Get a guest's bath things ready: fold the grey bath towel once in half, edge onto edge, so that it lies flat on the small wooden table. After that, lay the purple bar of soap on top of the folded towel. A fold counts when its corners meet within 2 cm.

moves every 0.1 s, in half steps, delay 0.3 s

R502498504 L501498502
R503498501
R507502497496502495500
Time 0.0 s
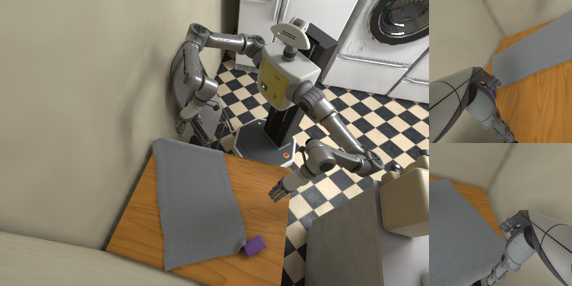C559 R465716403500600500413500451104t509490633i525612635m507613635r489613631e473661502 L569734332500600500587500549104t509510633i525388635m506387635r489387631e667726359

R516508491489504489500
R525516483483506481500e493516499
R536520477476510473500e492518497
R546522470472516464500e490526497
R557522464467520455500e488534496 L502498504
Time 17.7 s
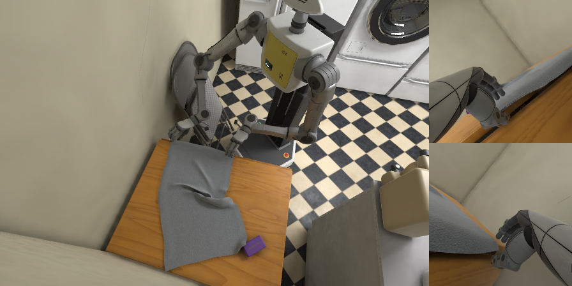C559 R432781429441571461440429462039t514522634i525577635m506577635r489578631e477725537 L514779403461570440538571559038t514478634i525424635m506424635r489423631e628764426

R503490497t501505500i500495500m500495500r500495500 L503496497t501497500i500504500m500505500r500505500
R503496497t501505500i500495500m500495500r500495500 L503498497t501497500i500504500m500505500r500505500
R502500495t501505500i500495500m500495500r500495500 L503500497t501496501i500505500m500505500r500505500
R502502495t501504500i500495500m500495500r500495500 L503502497i500505500m500505500r500505500
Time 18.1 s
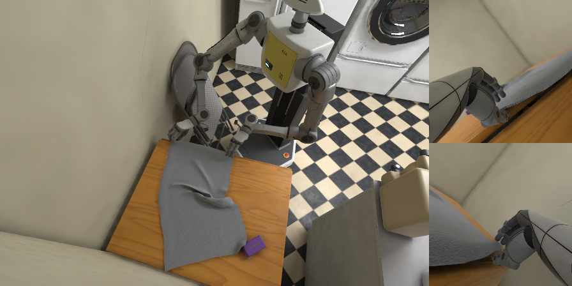C559 R431778426441571461440430462026t515527634i525570635m506569635r489571631e476724535 L514778401461571441538571559027t515473634i525429635m506431635r489430631e629763426

R503502497t501505500i500495500m500495500r500495500 L504502498t501496500i500505500m500505500r500505500
R504502500t501505500i500494500m500495500r500495500 L504502500t501494500i500505500m500505500r500505500
R505502502t501505500i500494500m500495500r500495500 L505502502t501494500i500505500m500506500r500505500
R506502504t501505500i500494500m500495500r500495500 L504502505t501495500i500505500m500506500r500506500
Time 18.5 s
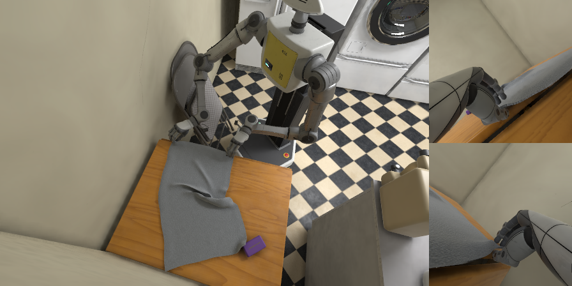C559 R431778425441571461440429462014t516533634i525563636m506563635r489564631e477725534 L514778400461571441538571559017t515469635i525435635m506437636r489437631e629763426

R505502502t501505500i500493499m500494500r500495500 L504502505t501495500i500505500m500506500r500506500
R503502503t501507499i500493498m500494499r500494500 L503502503t501495500i500506500m500505500r500505500
Rt501505499i499495499m500498499 Lt501494500i500506499
Rt502516496i497491497m500495497 L503500501t501492500
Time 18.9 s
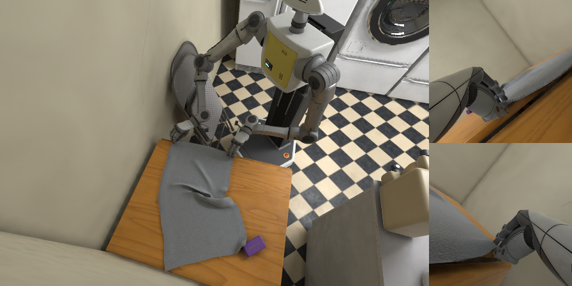C559 R432779425441571461440429462004t516537635i525558637m506557636r489558632e477725534 L515779401461571441538571559004t516463634i525441636m506444636r489443632e630763426

Rt503525491i496486494m499492495 Lt501492498m500504498
Rt504531488i495483493m499490495 Lt502482494i497510496m500507496
Rt504531488 Lt503472488i495516493m499510494
Rt504531488m500489495 Lt504469487i495518493m499511494
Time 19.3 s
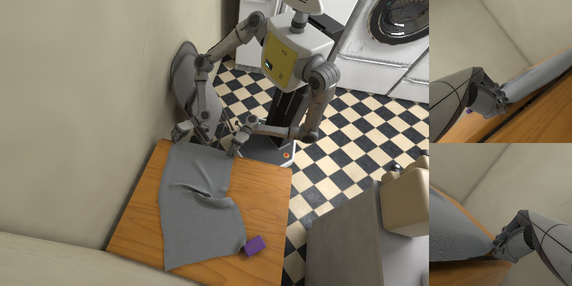C559 R432779425441571461441429462003t516537636i525555636m507556636r489552632e477726534 L515779401461571441538571559000t516462636i526445636m506446637r489448632e630763426

Rt504531487i492487494 Lt504470487
Rt504531487 Lt504470487
Rt504531487 Lt503471488
Rt504531487m498488494 Lt503471488
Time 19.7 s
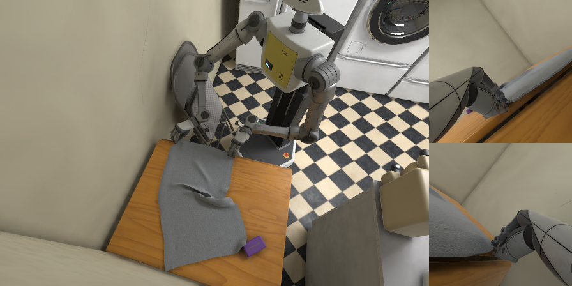C559 R432779425441571461440429462001t516537636i529552635m507557637r489552632e477726534 L515779401461571441538571559000t517460635i523444636m507447636r489448632e630763426

Rt504531487 Lt503471488
R502498504t504531487 Lt503471488
R502498514t504531487 Lt503471488
R503500523t504531488 Lt503471488
R501500519t504531488 Lt503471488
Rt504531488 Lt503471488
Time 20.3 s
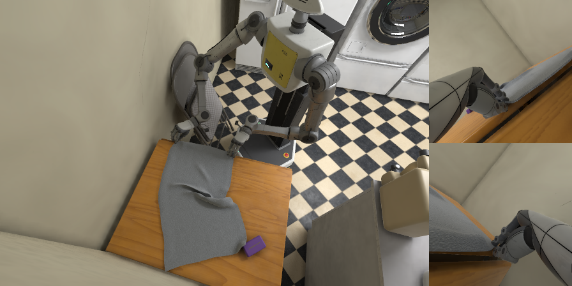C559 R432779425441571461440429462001t516537635i528552635m506557637r489552632e477726534 L515779401461571441538571559000t517459635i527447636m509447636r489448632e630763426

Rt504531488 Lt503471488
Rt504531487 Lt503471488
Rt504531487 Lt503471488
Rt504531488 Lt503471488
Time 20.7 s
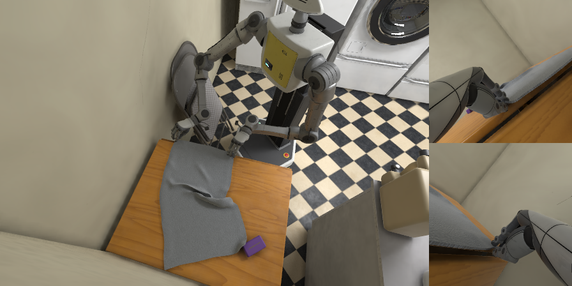C559 R432780429441571461440429462001t516537635i528552635m506557637r489552632e477725537 L515779401461571441538571559000t517459635i527447636m509447636r489448632e630763426

Rt503527490i494490496m500492495r500503500 Lt503471488
R499496498t501510496i496504500m500505498r500508500e495494493 Lt503471488
R498496496t499492498i498518501m500513499r500518501 Lt503471488
R497494497t498486499i498522500m500517499r500521501 Lt503471488
R498494496t497483500i499521499m500514500r500513500 Lt503471488
R498492496t499491501i499512499m500509500r500509499 Lt503471488
R499494498t500498500i500503499m500504500 Lt503471488
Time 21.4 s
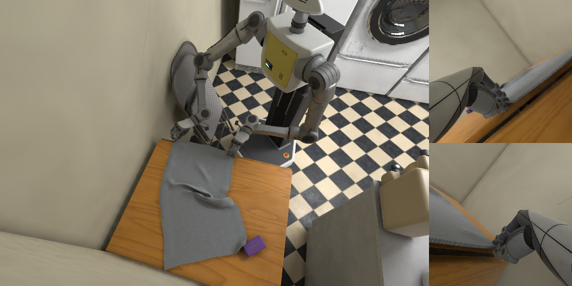C559 R432779428441571461441429462006t517538634i526558637m507562635r489561632e476725537 L515779401461571441538571559000t517459635i527447636m509447636r489448632e630763426

R499494498 Lt503471488
R499494498i500499500 Lt503471488
R498492496t500501500 Lt503471488
R498492496 Lt503471488
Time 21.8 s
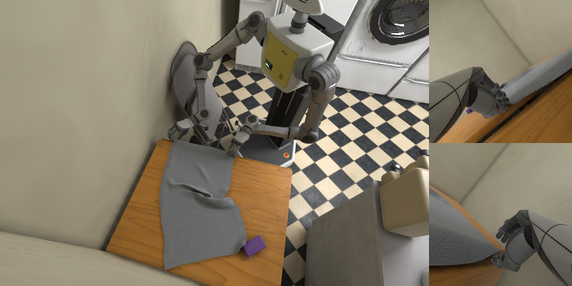C559 R431778428441571461440429462038t514523634i525578635m507577635r489577631e476724536 L515779401461571441538571559000t517459635i527447635m509447636r489448632e630763426

R498494496 Lt503471488
R499494498 Lt503471488
R499494498 Lt503471488
Lt503471488
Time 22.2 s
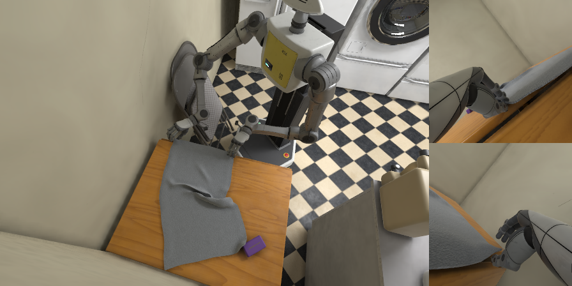C559 R431777427441571461440429462037t514524634i525577635m507577635r489578631e476724536 L515779401461571441538571559000t517459635i527447635m509447636r489448632e630763426

Lt503471488
Lt503471488
Lt503471488
Lt503471488
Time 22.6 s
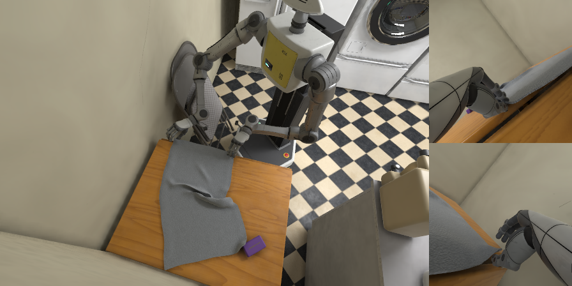C559 R430777426441571461440429462037t514524634i525577635m507577635r489578631e476724536 L515779401461571441538571559000t517459635i527447635m509447636r489448632e630763426

R504502498500498500500 Lt503471488
R508506494500494500500 Lt503471488
R511506491500490500500 Lt503471488
R512504487500488500500 Lt503471488
R512498487500486500500 Lt503471488
R513492488498484501500 Lt503471488
R511488489498488501500e488482498 Lt503471488
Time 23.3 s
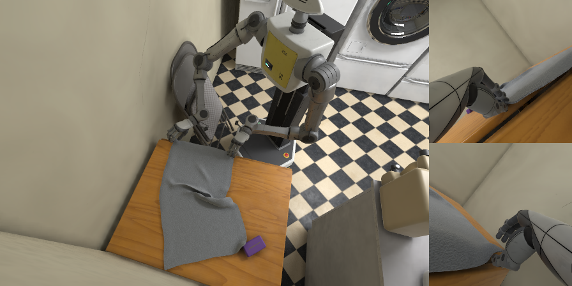C559 R431778425443571459442429459037t514524634i525577635m507577635r489578631e476724535 L515779401461571441538571559000t517459635i527447635m509447636r489448632e630763426

R507488491500492500500e490484496 Lt503471488
R504490494 Lt503471488
R502496499500498500500 Lt503471488
Lt503471488
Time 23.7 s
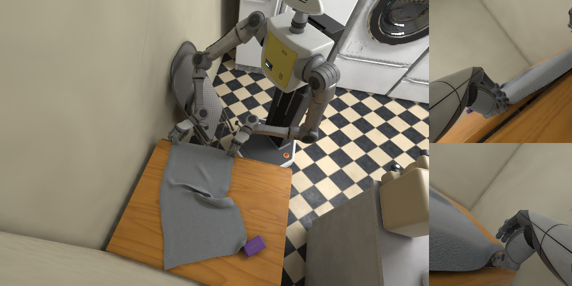C559 R433778423446571454446429454037t514524634i525577635m507577635r489578631e474721535 L515779401461571441538571559000t517459635i527447635m509447636r489448632e630763426

Lt503471488
Lt503471488
R503502503 Lt503471488
R505508507 Lt503471488
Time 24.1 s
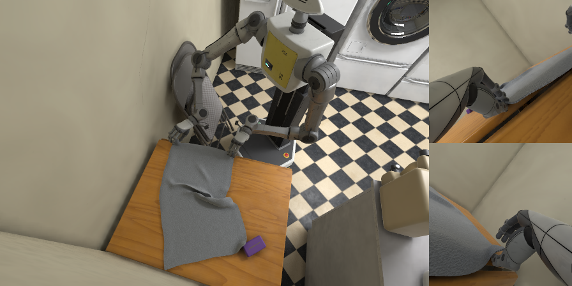C559 R434776421447571452447429453037t514524634i525577635m507577635r489578631e473720535 L515779401461571441538571559000t517459635i527447635m509447636r489448632e630763426

R503514507 Lt503471488
R502520506 Lt503471488
R503516503 Lt503471488
R503508501 Lt503471488
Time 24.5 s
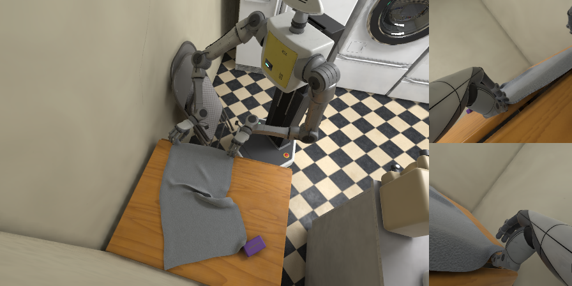C559 R434777422447570452447429453037t514524634i525577635m507577635r489578631e474721536 L515779401461571441538571559000t517459635i527447635m509447636r489448632e630763426

Lt503471488
Lt503471488
Lt503471488
R500498500t500503500i500497500m500496500r500496500 Lt503471488
